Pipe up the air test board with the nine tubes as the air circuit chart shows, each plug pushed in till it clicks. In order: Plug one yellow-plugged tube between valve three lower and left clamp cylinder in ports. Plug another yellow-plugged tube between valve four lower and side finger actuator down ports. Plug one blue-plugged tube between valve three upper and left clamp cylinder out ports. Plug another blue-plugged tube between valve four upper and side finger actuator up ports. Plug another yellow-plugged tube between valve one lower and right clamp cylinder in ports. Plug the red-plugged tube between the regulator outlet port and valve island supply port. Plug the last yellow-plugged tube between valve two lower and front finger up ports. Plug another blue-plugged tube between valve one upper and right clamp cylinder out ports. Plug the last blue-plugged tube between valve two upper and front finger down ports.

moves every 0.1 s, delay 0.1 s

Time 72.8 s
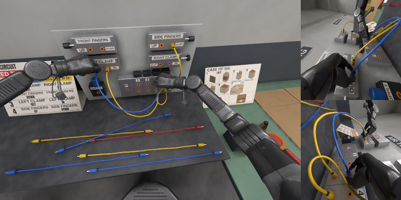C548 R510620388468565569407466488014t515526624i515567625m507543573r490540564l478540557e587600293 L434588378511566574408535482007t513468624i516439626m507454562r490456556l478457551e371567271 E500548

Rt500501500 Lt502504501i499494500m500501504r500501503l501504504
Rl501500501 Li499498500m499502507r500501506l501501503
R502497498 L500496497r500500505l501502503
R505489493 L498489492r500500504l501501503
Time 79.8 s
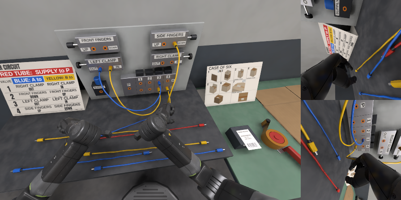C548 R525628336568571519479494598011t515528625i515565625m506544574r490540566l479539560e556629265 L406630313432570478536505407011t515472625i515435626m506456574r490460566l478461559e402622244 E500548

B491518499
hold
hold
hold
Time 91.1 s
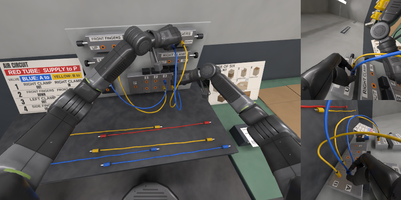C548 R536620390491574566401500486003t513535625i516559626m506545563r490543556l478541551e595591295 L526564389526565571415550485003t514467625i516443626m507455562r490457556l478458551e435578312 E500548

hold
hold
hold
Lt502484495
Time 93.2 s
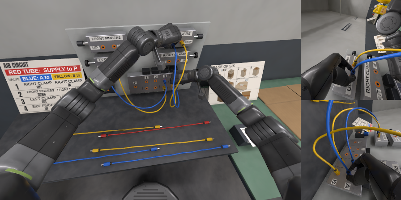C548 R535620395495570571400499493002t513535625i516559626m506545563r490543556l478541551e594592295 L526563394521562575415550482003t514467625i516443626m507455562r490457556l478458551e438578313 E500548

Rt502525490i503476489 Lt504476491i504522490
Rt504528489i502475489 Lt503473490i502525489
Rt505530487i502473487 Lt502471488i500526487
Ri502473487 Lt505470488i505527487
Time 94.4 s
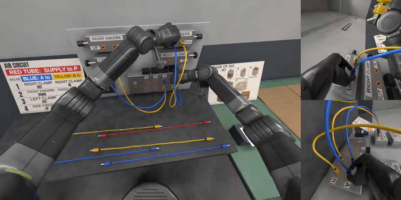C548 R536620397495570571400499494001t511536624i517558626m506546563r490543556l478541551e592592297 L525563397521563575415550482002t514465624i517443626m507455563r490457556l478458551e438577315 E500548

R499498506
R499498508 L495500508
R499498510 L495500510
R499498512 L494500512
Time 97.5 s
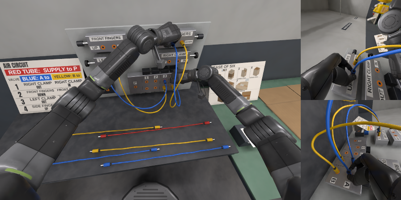C548 R536620396495569572400499494000t511537624i516559626m506546563r490543556l478541551e593592295 L526563396521562575415550482002t516466625i516444626m507455563r490457556l478458551e439577313 E500548

Rt507533485i506467483 Lt504466484i507533482
Rt503512496i502488496 Lt501488497i502512496
Rt500499500i500501500 Lt500501500i500499500
Rt500499500i500501500 Lt500501500i500498500
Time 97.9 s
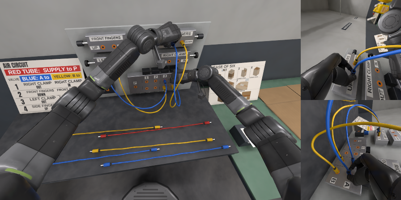C548 R536620396495569572400499494002t511536624i517559626m506546563r490543556l478541551e593592295 L526563396521562575415550482004t516468625i516444626m507455563r490457556l478458551e439577313 E500548

Rt500499500i499502500 Lt501501499i500498500
Rt501499499i500502499 Lt501501499i500498499
Rt501494499i499505499m500500502r500499501l500499501 Lt500503499i499494500m500500502r500501501l500501501
Rt503491500i499508499m500501504r500499502l501498503 Lt499506499i499491500m500499504r500501502l500500503
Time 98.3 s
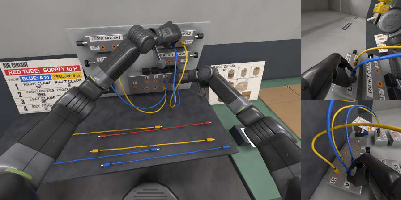C548 R536620395495569572400499494005t511533624i516562626m506546563r490543556l478541551e593592295 L526563396521562575415550482008t516471625i516441625m507455563r490457556l478458551e439577313 E500548

Rt503493501i499505500m500499505r500498506l500498505 Li499493500m500500505r500502506l500501504
Rt502497501i499501500m500498508r500499504 Lt499502500m500501507r500501504l501503504
R499497498t501500500m500497505 L498498498t500499500m500502506r501503504l501502505
R500489493t501501500m500500503r500500502l501500502 L494491492t500497500r501502503l501500503
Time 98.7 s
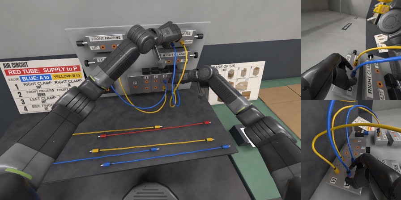C548 R536620395495569572400499494015t514526625i515568625m506544570r490541561l478539556e593592295 L526563396521562575415550482016t515476624i515433625m507456570r490459561l478461555e439577313 E500548

R501481488i500499500m500500502 L491483486m499500503r500501503l500499503
R501476485m500500502r500500502l501500502 L489478482l500500502
R501477485m500500502r500500502l500500502 L490480483r500500502
R501485490m500500502r500500502 L493487489m500500501r500499502
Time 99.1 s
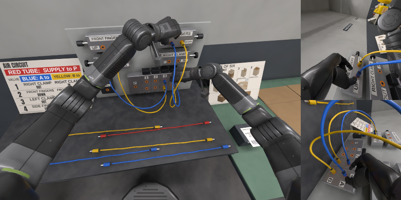C548 R536613391495569572400499494013t515527624i515567625m507543573r490541563l479539557e597591293 L523556391521562576415550482014t516473624i515433625m506456573r490461564l478460559e436576313 E500548

R500493496r500500502l500500502
Rr500500502 Ll501500500
hold
Rr500499501
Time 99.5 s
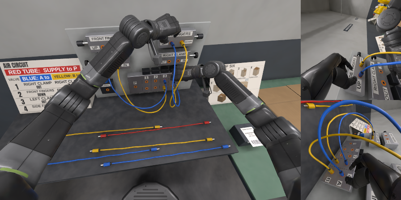C548 R537610390495569572400499494013t515527624i515567625m507543574r490541565l478539560e599590293 L522555389521562575415550482014t516473624i515433625m506457574r490460566l479461559e434575313 E500548

hold
hold
R499498498 L499498497
hold
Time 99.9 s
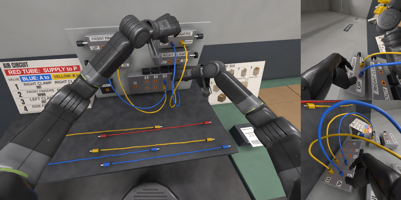C548 R537610390495569572400499494013t515527625i515567625m507543574r490540566l478539560e599590293 L522554389521562575415550482014t516473624i515433625m506457574r490460566l479461559e434575313 E500548

hold
hold
R503500493500501500500t500503499i500497499 L489509484498493502500i500502500
R508501487500503500500t501508498i501493498m500500498r500501499l501500499 L480519469496486503500t500491498i501510498m500500499r500500499l500500499
R511502483500504500500t500503500i500498500m499500500r500501500l501500500e517500486 L475524460495482503500t499499500i500503500m500500501r500500501l500501500
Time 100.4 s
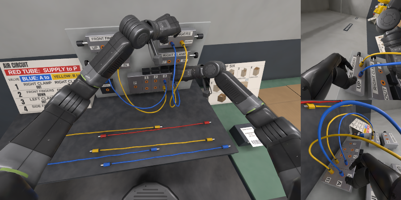C548 R537610389495569572400499494013t515527624i515567625m507543574r490540566l478539560e600590292 L520556387518563575415549479013t516473624i515433625m506457574r490460566l479461559e434576313 E500548

R511501483500504500500t501506499i501494499m500500499r500500499l500500499 L474524460495481503500t500490498i501510497m500500498r500500498l500500499
R511502485500504500500t501510497i502490497m500500497r500500497l500500497 L474524462495481504500t499503501i499496501m500500501r500500501l500500501
R511502487500505501500t500497501i500502501m500500501r500500501l500500501 L474525464495481504500t500503501
R511503487500506500500i499506502l500500501 L473526465494481504500r500500501
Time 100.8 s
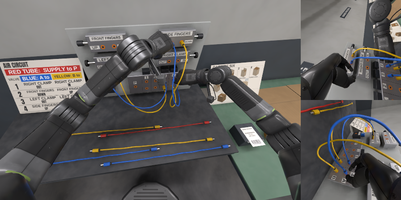C548 R542611383499569572400499500001t516535623i516559624m506543573r490540565l479539559e606590286 L510566372496568573422543455002t515466623i516441624m506457573r490460565l479461559e430586309 E500548

R511502487500507500500m500500502r500500502 L473526465494481504500
R511502486500507500500m500501501 L473526465494481504500
R512502487500507500500 L473526466495481504500i500499500
R513503488500508500500 L472526468494481504500
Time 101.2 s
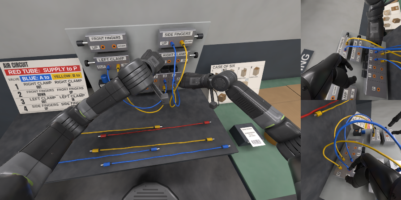C548 R547613378506569572400499509010t515529625i516564626m506543574r490540566l478539560e611590280 L498577358475573564435536433011t515472624i515436625m506456575r490460566l479461560e429593305 E500548

R512502489501509501500 L473525470494481504500
R509502492501508501500 L478520476495485504500
R506502494500506500500 L484515483497489503500
R505501496500505500500 L489510487498492502500e521530480
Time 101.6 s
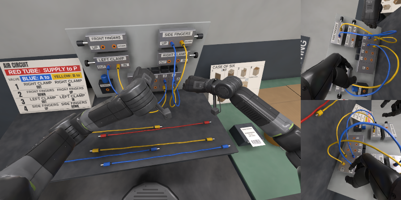C548 R553614374513569571402498520010t515529625i515565626m506544574r490540566l478539560e615591275 L488587346458575551451528417011t515472624i515435625m506456575r490460566l479461560e430598302 E500548

R505500496500505500500 L488511488498492502500e537548464
R507500495500507500500 L484515485497490502500e538548458
R510502493500510500500 L477519481496486503500e532540456
R512504493500514500500 L472524479495483504500e527534455
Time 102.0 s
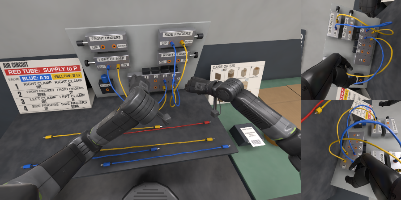C548 R556615372519569570404497528010t515529625i515565626m506544574r490540566l478539560e615592272 L482592341450576542461524411011t515472624i515435625m506456575r490460566l479461560e440613290 E500548

R513504494500516500500 L470527479495482504500e520528457
R513504496500517500500 L470526482496482504500e511520464
R513503499500518501500 L472524486496483504500e505515471
R513503500500519501500 L473523490496485504500e501510477
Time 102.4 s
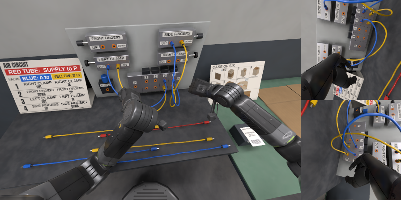C548 R562617370533569564412497548010t515529625i515565626m506544574r490540566l478539560e614596269 L470602333439576524483517403011t515472624i515435625m506456575r490460566l479461560e448625274 E500548

R513503501501519501500 L475522493496486503500e499508481
R513503503501519500500 L476520495496487503500e500507483
R512504504500520500500 L478517498497489502500e499505487
R510504506500520500500 L480515501498491502500e499504491
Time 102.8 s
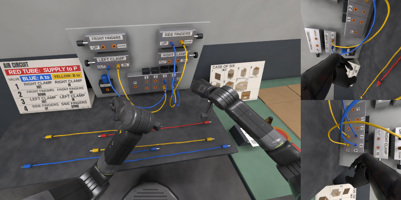C548 R569619370547570554428495569010t515529625i515565626m506544574r490540566l478539560e610602269 L460611329433574506502511401011t515472624i515435625m506456575r490460566l479461560e448628265 E500548

R509503507500519500500 L481514504498492502500e500502493
R510502508500519500500 L482514506498492502500e500501496
R510502509500519500500 L484512508498493501500
R509503510500520501500 L485511509498494501500
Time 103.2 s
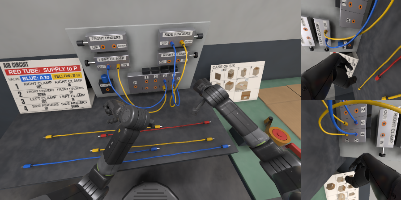C548 R574620373560570539450495586010t515529625i515565626m506544574r490540566l478539560e602607273 L452617330431572495514508401011t515472624i515435625m506456575r490460566l479461560e448630262 E500548

R508502510500520501500 L485509510499495501500
R507501508500516500500 L488507509499496501500e503500500
R503500504501509499500 L493504505e506500499
L498501501500499500500
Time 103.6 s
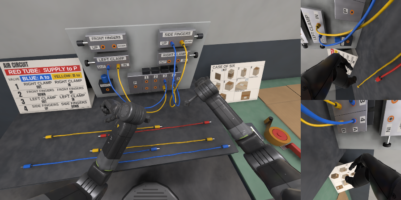C548 R578622376567571522474495596010t515529625i515565626m506544574r490540566l478539560e593609280 L447622333430571488522506403011t515472624i515435625m506456575r490460566l479461560e447629263 E500548

hold
R500498499500500500500
hold
hold
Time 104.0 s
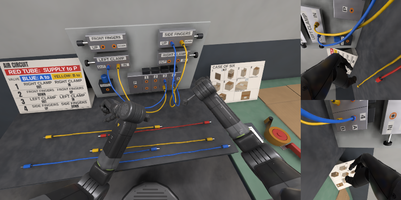C548 R578622376568571520477494597010t515529625i515565626m506544574r490540566l478539560e592609280 L447622334430570488523506403011t515472624i515435625m506456575r490460566l479461560e448629262 E500548

hold
L499500499
R499499500 L499500500
hold
hold
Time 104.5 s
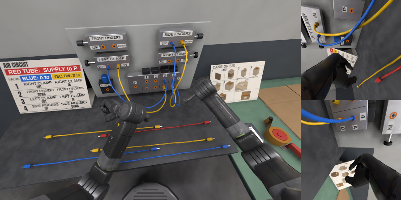C548 R579622376568571520477494597010t515529625i515565626m506544574r490540566l478539560e592609280 L447622334430570488523506403011t515472624i515435625m506456575r490460566l479461560e448629262 E500548

hold
B498502499
B492508496
B483517491
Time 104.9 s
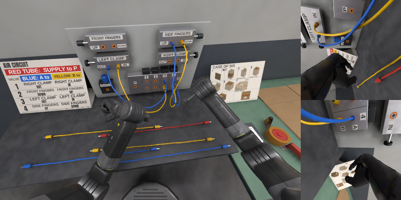C548 R578622376568571520477494597010t515529625i515565626m506544574r490540566l478539560e592609280 L447622334430570488523506403011t515472624i515435625m506456575r490460566l479461560e448629262 E500548

B473527486
B465535481
R496496496 B459542478
B456545477
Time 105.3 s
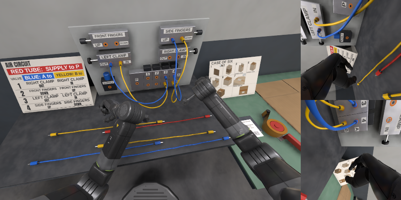C549 R577622375568571520477494597010t515529625i515565626m506544574r490540566l478539560e591609279 L446622333430570488523506403011t515472624i515435625m506456575r490460566l479461560e446630260 E500548

B456545477
L501500502 B459541477
B464536480
B471529484
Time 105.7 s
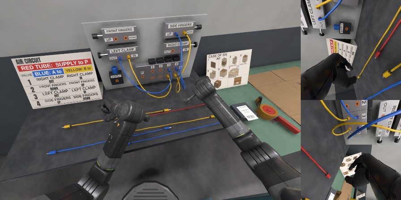C548 R579622377568571520477494597010t515529625i515565626m506544574r490540566l478539560e593609281 L447622335430571488523506403011t515472624i515435625m506456575r490460566l479461560e449629263 E500548

B480520490
B490510495
hold
hold
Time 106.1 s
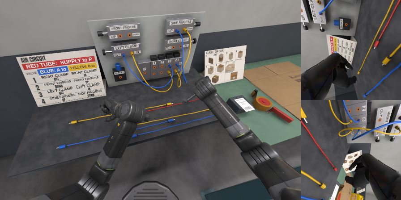C548 R579621377568570520477494597010t515529625i515565626m506544574r490540566l478539560e594609282 L447622335430571488523506403011t515472624i515435625m506456575r490460566l479461560e450629264 E500548

hold
hold
hold
hold
